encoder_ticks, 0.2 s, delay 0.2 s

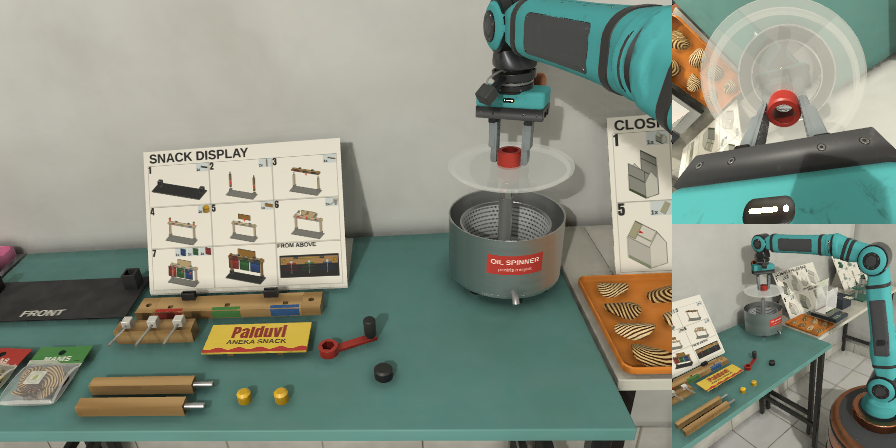R joints 12 8 85 0 87 37, 728 -139 253, 0 0 -100, 75 66 0, 41. Camera -40 381 641, 85 -21 -48, -30 -95 -11
2182,2140,3012,2048,3040,2468,41

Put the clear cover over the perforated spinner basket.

2184,2149,3026,2048,3014,2467,31
